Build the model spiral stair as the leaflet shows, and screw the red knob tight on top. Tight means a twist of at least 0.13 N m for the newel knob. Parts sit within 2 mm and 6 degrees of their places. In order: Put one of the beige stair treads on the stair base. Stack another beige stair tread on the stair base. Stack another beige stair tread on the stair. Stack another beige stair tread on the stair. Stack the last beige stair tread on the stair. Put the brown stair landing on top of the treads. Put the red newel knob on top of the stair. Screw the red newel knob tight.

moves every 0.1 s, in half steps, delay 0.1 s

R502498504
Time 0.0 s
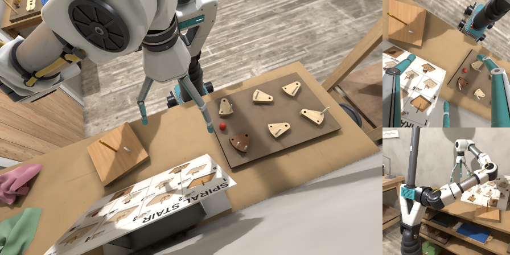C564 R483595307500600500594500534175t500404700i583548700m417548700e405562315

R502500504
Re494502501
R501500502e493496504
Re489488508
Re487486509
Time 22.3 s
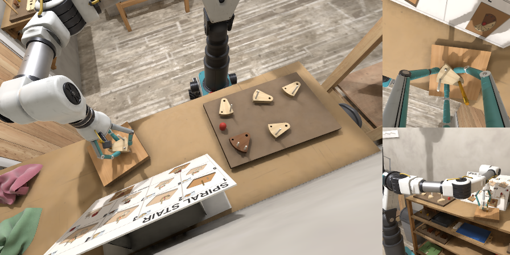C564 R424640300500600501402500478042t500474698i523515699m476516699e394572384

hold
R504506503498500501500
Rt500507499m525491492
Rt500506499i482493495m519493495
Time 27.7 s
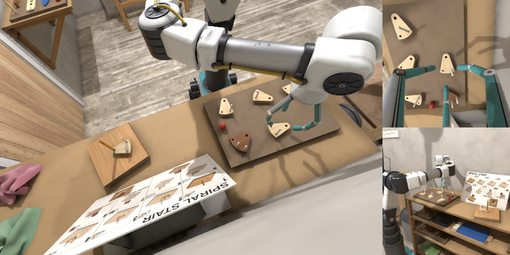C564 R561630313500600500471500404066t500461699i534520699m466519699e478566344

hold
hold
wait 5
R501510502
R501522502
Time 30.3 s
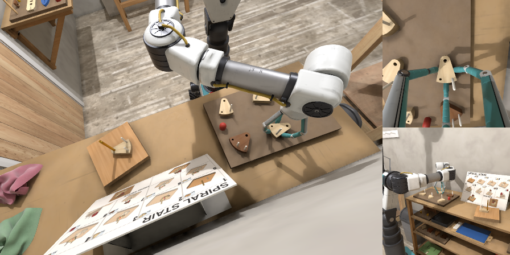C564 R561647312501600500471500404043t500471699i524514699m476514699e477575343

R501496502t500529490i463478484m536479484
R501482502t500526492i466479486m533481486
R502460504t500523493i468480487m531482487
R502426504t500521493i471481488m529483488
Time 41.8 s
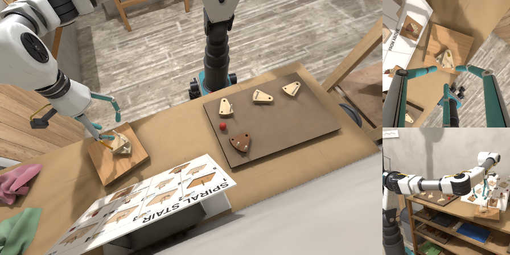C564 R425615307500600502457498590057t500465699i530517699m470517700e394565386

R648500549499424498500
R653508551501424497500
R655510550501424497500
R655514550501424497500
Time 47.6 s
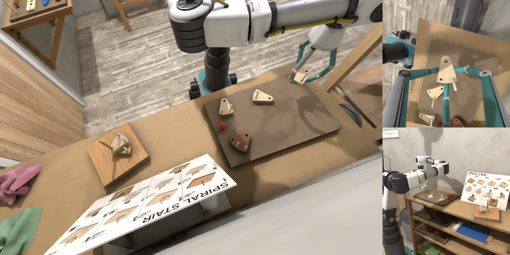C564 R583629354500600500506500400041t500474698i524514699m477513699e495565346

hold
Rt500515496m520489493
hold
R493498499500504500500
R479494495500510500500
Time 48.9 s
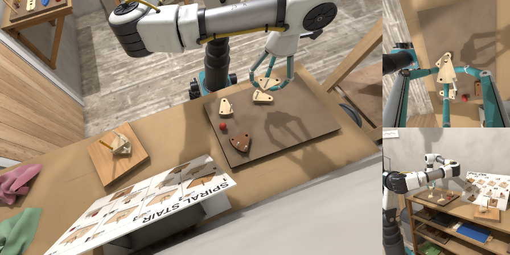C564 R547622345502600501459502409041t500474698i524514699m477513699e462563345

R342474461504564503500
R342474461504564503500
R342474461504562503500i477485492m521489493
R342474461504562503500
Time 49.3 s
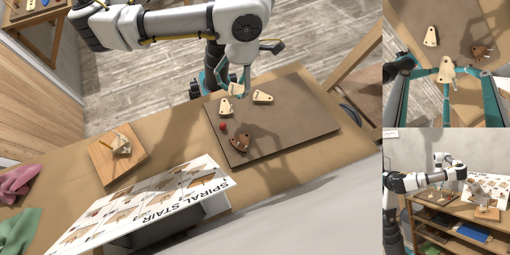C564 R521619338502600503429503430041t500474698i524514699m477513699e437563351

R343476458504562503500e380502573
R341476459504564503500e389500577
R342480461504564503500e401502577
R342484461504564503500i478486492e412508576
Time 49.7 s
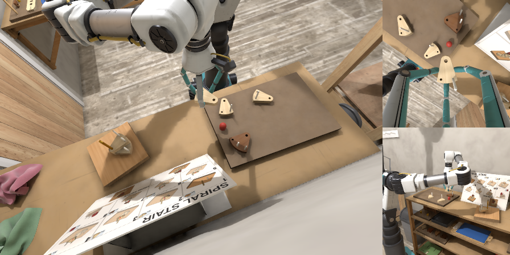C564 R494615330503600504409504460041t500474698i525514699m478513699e416563363

R342490461504562503500e420510575
R341494459504562503500e430508572
R339496460505562504500
R339498460503562505500
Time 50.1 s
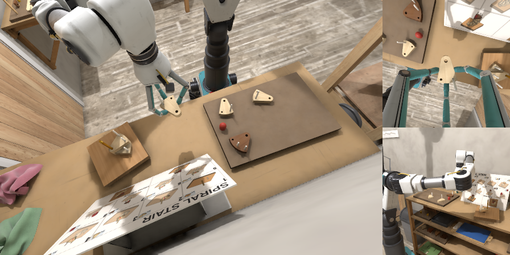C564 R468614323504600505400504495041t500474698i525514699m478513699e402564375

R341500459503562505500
R339500460503564505500
R345500462505562504500
R350498464505560504500
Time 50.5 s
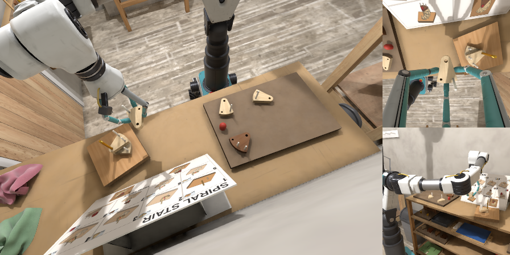C564 R441614316504600507405502531041t500474698i525514699m478513699e394566384

R372498470503550505500
R403498478500538504500
R440498487500524504500
hold
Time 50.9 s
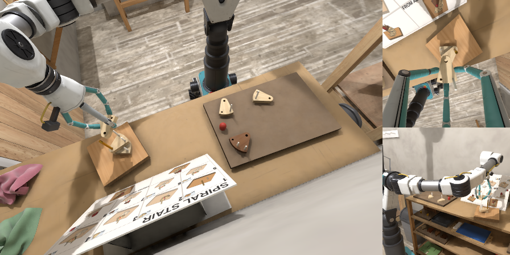C564 R420614311505600508417500556041t500474698i525514699m478513699e392566388

hold
hold
hold
Rt501516496i477485492
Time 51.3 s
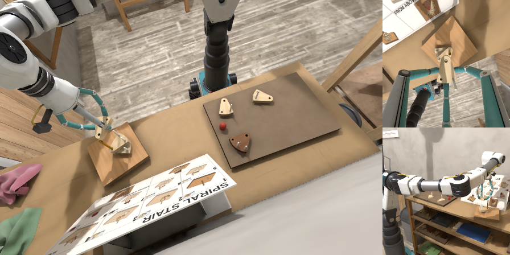C564 R418614310504600508419499559041t500474698i525514699m478513699e392566388

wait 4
Rt501515496i478485492m520490493
hold
hold
hold
R500496500t501516496i476485491m521489493
R496498497
R491500491
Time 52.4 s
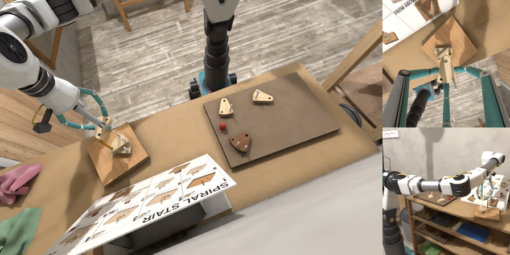C564 R418614310504600507419499559041t500474698i525514699m478513699e392566388

R486502487
R486502487499502498500
R490500490
R495502496t501516496i477485492m520490494
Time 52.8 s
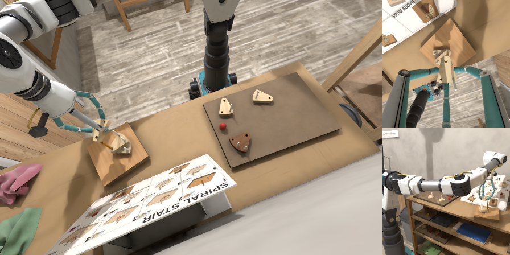C564 R416615308504600507419499559041t500474698i525514699m478513699e393566387

R500504500
R501506502
R502506504
R502508504
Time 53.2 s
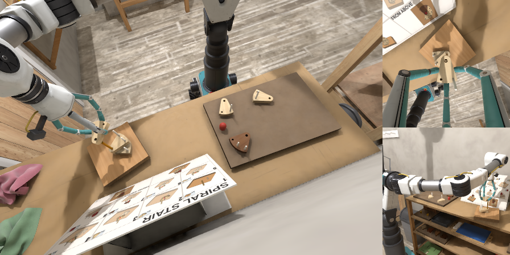C564 R415616307505600507420500559041t500474698i525514699m478513699e393567387

R504512503t501515497m519490494
hold
hold
R501498502t501515496i478486492m518491495
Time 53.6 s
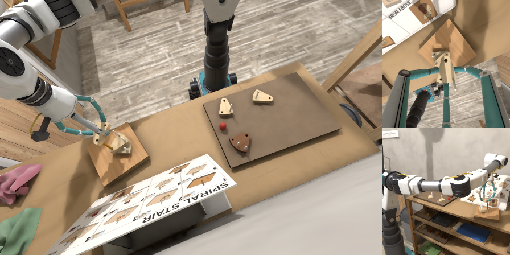C564 R415618307505600507420500559041t500473699i525514699m478513699e393567387

R501498502t501514497i479487493m516492496
Rt501513497i480487493
Rt501513497i481487494m515492496
R501500502t501511497i483488494m515493496
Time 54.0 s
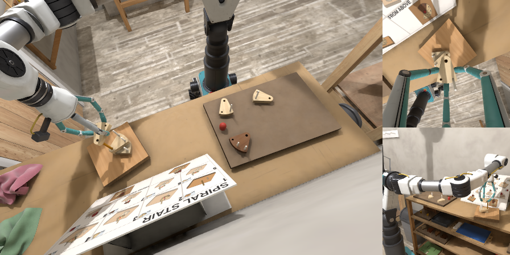C564 R415618307505600507420500559042t500474699i524515699m477513699e393567387

R501504502500502500500t501511497m514494496
R501510502t501511497i484488494
R501514502t501511497i483488494
R501514502i481487494m515493496e501498497
Rt501513497i478485492m517491495
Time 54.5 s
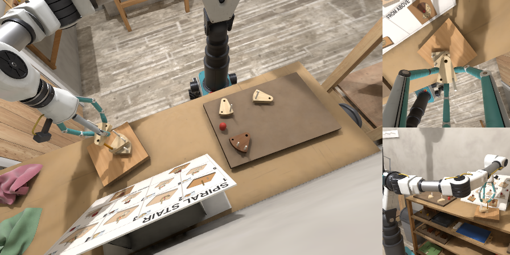C564 R415620307505600507420500560042t500474699i524515699m477514699e392568387

Rt501514497m518491494
Rt501514497m519491494
Ri480486493
Rt501514497m518491495
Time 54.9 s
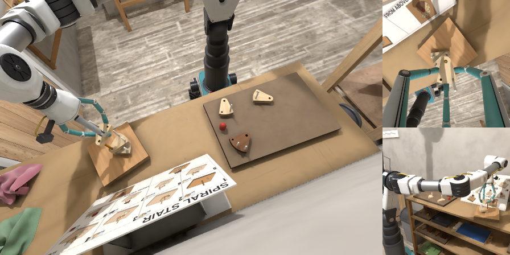C564 R415621307505600507420500560042t500474699i524515698m477514699e392567387

R501500502499500503500
R505506504495500507500t501513497i481486494m517492495
R506514506491498512500
R507520508490498510500t501513497i482487494
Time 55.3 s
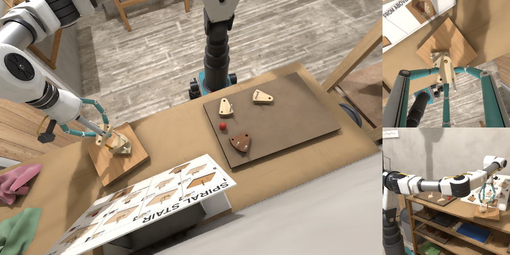C564 R415622307503600506420499560042t500473699i524515699m477514699e392567388

R506524506493498508500t501512497i482487494m516493495
R505530504
R504538503498502501500t501512497i482487494m515493495
R502546504t501513497
